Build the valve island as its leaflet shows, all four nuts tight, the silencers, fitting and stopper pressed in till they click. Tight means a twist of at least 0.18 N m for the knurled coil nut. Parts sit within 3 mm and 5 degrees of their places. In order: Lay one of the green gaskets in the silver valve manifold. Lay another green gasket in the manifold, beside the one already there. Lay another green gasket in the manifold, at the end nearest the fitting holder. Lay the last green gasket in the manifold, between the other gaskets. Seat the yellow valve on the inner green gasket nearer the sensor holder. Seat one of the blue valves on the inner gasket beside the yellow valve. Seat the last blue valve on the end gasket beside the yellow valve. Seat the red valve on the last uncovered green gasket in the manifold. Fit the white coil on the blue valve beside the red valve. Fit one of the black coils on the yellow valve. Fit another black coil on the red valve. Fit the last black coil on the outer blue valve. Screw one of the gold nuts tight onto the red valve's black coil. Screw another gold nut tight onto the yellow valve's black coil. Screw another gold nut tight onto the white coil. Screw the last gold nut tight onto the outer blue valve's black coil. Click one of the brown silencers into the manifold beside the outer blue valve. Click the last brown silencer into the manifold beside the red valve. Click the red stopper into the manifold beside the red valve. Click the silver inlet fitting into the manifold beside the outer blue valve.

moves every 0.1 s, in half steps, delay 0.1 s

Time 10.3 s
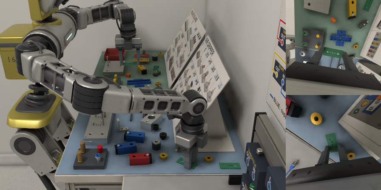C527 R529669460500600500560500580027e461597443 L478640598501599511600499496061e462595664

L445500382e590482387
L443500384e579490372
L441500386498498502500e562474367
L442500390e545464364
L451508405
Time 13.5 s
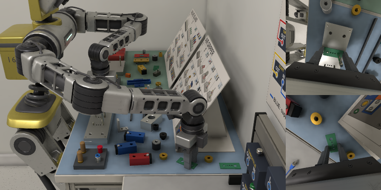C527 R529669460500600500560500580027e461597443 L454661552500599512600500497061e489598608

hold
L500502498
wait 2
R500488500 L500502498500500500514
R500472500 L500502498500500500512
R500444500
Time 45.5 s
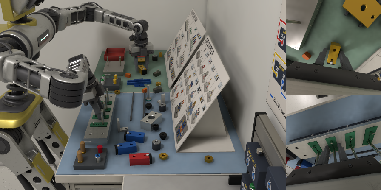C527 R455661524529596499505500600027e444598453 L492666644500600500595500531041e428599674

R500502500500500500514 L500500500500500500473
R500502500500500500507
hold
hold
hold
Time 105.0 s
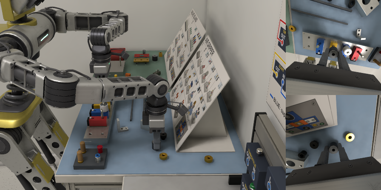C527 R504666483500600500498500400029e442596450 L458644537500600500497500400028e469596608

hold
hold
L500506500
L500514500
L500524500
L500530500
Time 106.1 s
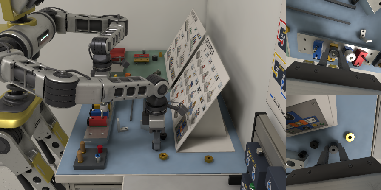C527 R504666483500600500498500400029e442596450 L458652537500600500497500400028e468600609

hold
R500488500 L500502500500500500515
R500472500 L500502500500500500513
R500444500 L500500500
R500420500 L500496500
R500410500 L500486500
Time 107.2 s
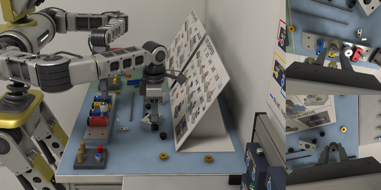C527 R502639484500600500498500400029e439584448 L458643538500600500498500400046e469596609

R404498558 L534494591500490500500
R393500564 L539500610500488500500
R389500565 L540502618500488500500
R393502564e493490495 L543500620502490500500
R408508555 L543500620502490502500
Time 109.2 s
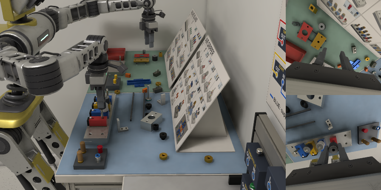C527 R458642510500600500498500400029e434583442 L503641664500600499540500408043e432594672

L530526573502490498500
L520544545502492498500
L511554522
L506552507
L502534500
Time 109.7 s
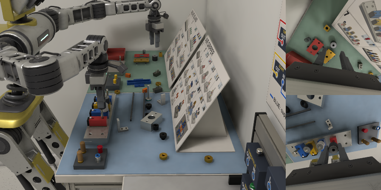C527 R458642510500600500498500400029e434583442 L510650682500600500548500412043e439596667

L502514498
L502504498
hold
L500500500
hold
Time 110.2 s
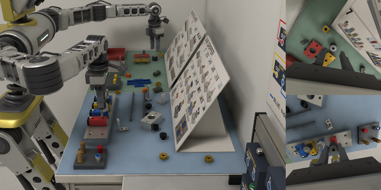C527 R458642510500600500498500400029e434583442 L510655682500600500547500412043e440598667

hold
R498502500
R496504501
R498506500
R500508500
R500508500
R500508500
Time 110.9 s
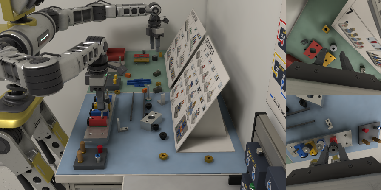C527 R457643510500600500498500400029e434583442 L510655682500600500547500412043e439598667

hold
R500502500
hold
hold
R500506500 L500508500
R500514500 L500516498
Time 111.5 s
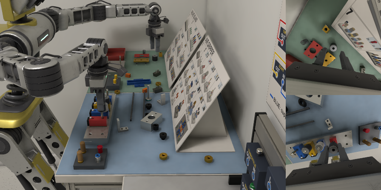C527 R457644510500600500498500400029e434584442 L510655682500600500547500412043e439598667

R500524500 L498532498
R500532500 L498544498
R500528500 L498542500
R500520500 L500534500
R500510500 L500520500
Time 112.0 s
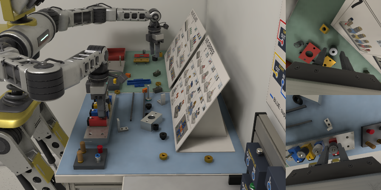C527 R457651510499600500498500400029e435587442 L510663682500600500547500412043e439601666

R500504500 L500508500
L500502500
hold
hold
hold
R500502500500500500514 L500500500500500500473
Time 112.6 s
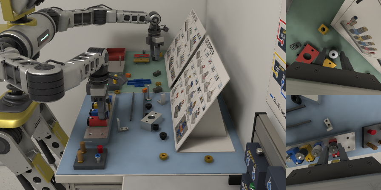C527 R457652510500600500498500400029e435588443 L510666682500600500547500412043e440602666

R500502500500500500512
hold
hold
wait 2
R500492500 L500492500
R500480500 L500482500
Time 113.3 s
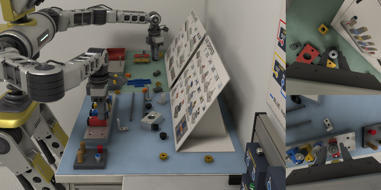C527 R457652510500600500498500400041e435588443 L510666682500600500547500412028e440602666

R500464498 L500460500
R503448497500496500500e493468497 L500430500
R517452486500484500503 L500412500
R540472469500464500500 L500410500
R565490449500444500495 L497420495
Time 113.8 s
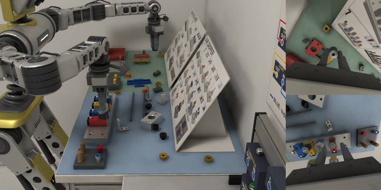C527 R460641508500600500507500400044e433583442 L510649682501600500547500412028e439597667

R583498432500430500500 L495440485
R596500424500422500500 L485464460
R599502421500420498500 L472486430
R599502421500420498500 L463496406
R601500420500420498500 L457500389e470496521
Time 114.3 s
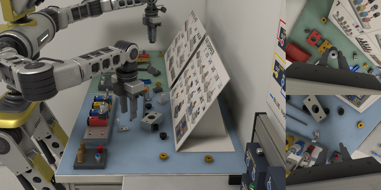C527 R485641489500600501569501427039e431585440 L505638670501600501547500412028e435593671

R596504424500420498500 L453502379
R585508432498422498500 L453502377
R566522448498434498500 L453502379
R544542468500450498500 L453502379
R524554480500468498500 L452500377
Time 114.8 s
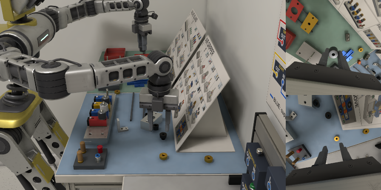C527 R507644471499600500599501487039e439588446 L492638638501600501547500412028e430593673

R511552494 L453500377
R502540500 L452500377
R500520500 L453500379e553498462
R500508500 L453502379e559498452
L453502379e566498438
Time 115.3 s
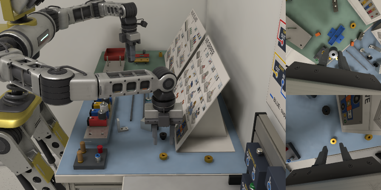C527 R509654469500600500600500497039e440593448 L479638605501600501547500412028e440594666

Re502496500 L453500379
L453498379
L453500381
L453500381
L457502391
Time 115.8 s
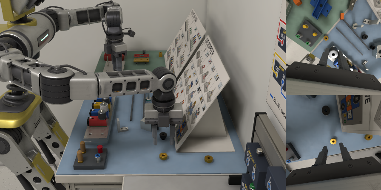C527 R509655469500600500600500497039e440592448 L466638571500600501547500412028e459593645

L463508406
L472514428
L482518457
L491514479
hold
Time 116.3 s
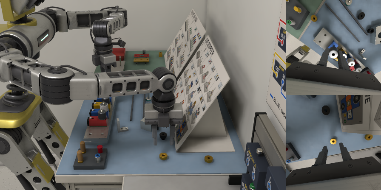C527 R509655469500600500600500497039e440592448 L458641551500600500547500412028e467594623

hold
hold
L500500500
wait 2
L500502500
L500504500
L500506500
L500508500
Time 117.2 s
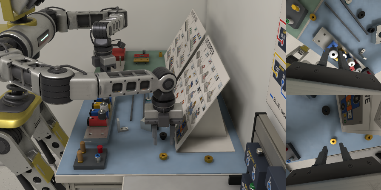C527 R509655469500600500600500497039e440592448 L458642551500600500547500412028e467595622

L500510500
L500508498
L500504498
L500502500
hold
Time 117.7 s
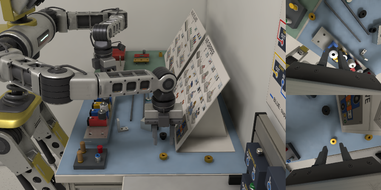C527 R509655469500600500600500497039e440592448 L458644551500600500547500412028e467596622

hold
L500500500
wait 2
R500506500 L500506500
R500516500500498500500 L500514500
R500534500 L500524500
R500546500 L500532500
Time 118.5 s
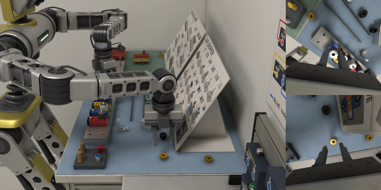C527 R509656469500600500600500497039e440593448 L458646551500600500547500412028e467597622

R500550500 L500528500
R500544500 L500520500
R500530500 L500512500
R500516498
hold
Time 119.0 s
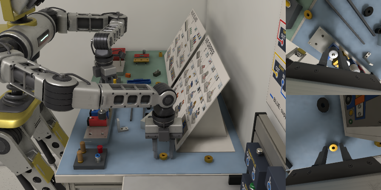C527 R509668469500600500600500498039e441598449 L458652551500600500547500412028e467601622

R500502500
hold
hold
R500500500500500500473 L500502500500498500514
L500502500500498500513
hold
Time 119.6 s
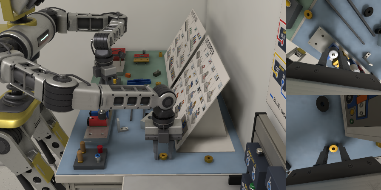C527 R509669469500600500600500498025e441599449 L458652551500600500548500412042e467601622

hold
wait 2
R500492500 L500492500
R500482500 L500478500
R500458500 L502464502
R500430500 L503450503500496500500
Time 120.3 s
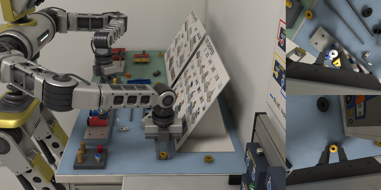C527 R509667469500600500600500498024e441598449 L458650551500600500548500412041e467600622

R500414502 L516452517500482500503
R500410502 L537472537500460500500
R497420503500494500500 L558490557500438500496
R490440508500484500500 L576498575500424502500
R474464520500460502500 L587500587500416500500
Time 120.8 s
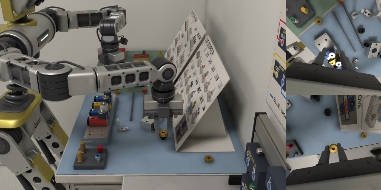C527 R509645469500600500600500499024e440589447 L466641558500600500571500430039e465595630

R453484539500430502500 L590500591500414500500
R435496551500408500500e474494475 L589500589500414500500e471492554
R425500560500396500500e472490475 L589500589502414500500
R422500562500392502500 L589500589502414500500
R420500565500392502500 L589500587500414498500
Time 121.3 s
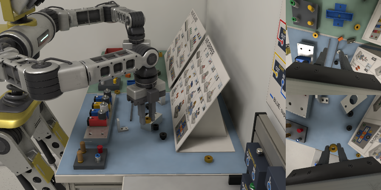C527 R495640481501600500577500564024e434586442 L491641583499600500600501505038e458594647

R418502565500392502500 L578506577502418498500
R418502565500392502500 L563520562502426498500
R420502563500392502500 L542536542500444498500
R420502565500390502500e508496507 L523552522500466500500
R427504559500394502500e512498510 L510554508502484500500
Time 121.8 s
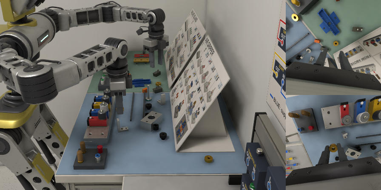C527 R472640498500600500484501599024e431587439 L509645602500600499571501570038e456596650

R439510548500400502500e515502513 L502542502
R455516537500418502500e512504508 L500526500
R472516523502446500500 L500512498
R488512511502472500500
R497506503500490500500
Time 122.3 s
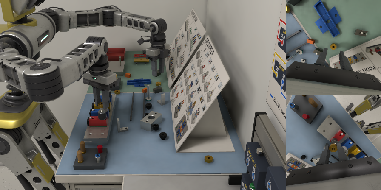C527 R458643510500600500416500555024e434587442 L511655603500600500566500575038e456600650

hold
hold
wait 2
R500502500
R500504500
R500506500
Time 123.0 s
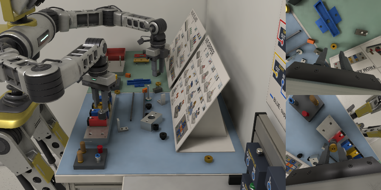C527 R457644510500600500414500551024e434588442 L511655603500600500566500575038e456600650

R500508500
R500508500
R500508500
R500506500
hold
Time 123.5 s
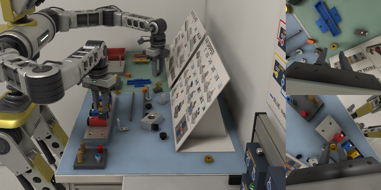C527 R457646510500600500414500551024e434589442 L511655603500600500566500575038e456600650

R500502500
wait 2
R500502500500530502500 L500506500
R500502500500564500500 L500516502
R500502500500592500500 L502532502
R500502500500610500500 L502546500
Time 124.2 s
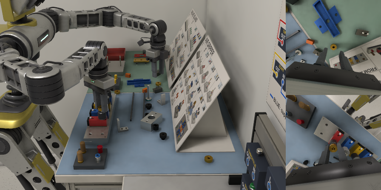C527 R457646510500600500435500576024e434589442 L511657603500600500566500575038e456600650

R500502500500616500500e500494500 L500550500
R500502500500616500500 L500544500
R500502500500618500500 L500530500
R500502500500618500500 L500518500
R500502500500616500500e500494502
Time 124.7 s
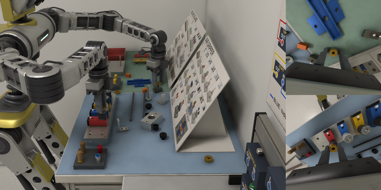C527 R457646510500600500539500592024e434589442 L511668603500600500566500575038e455605648

R500502502500616500500
R500502502500618500500
R500502502500618500500
R500502502500616500500
R500502502500616500500e500498498
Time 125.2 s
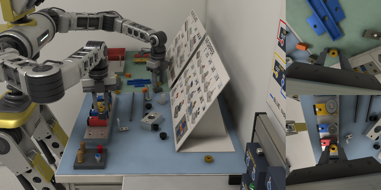C527 R457647510500600500600500505024e434588442 L511669603500600500566500575038e455605648

R500502500500618500500
R500502500500618500500
R500502500500616500500e500496502
R502502500500616500500
R502502500500618500500
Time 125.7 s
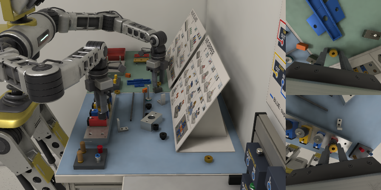C527 R457647510500600500548500412024e434588442 L511668603500600500566500575038e455605648

R502502500500618500500
R502502500500618500500e500494502
R502502500500618500500
R500502500498616500500
R500502500498616500500
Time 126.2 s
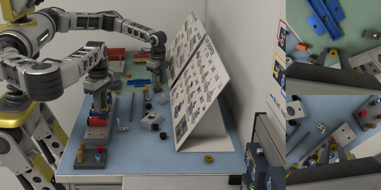C527 R457647510500600500442500419024e434587442 L511668603500600500566500575038e455605648

R500502500500616500500e500498502
R500502500500610500500
R500502500500578500500
R500502500500542500515
R500502500500518500510
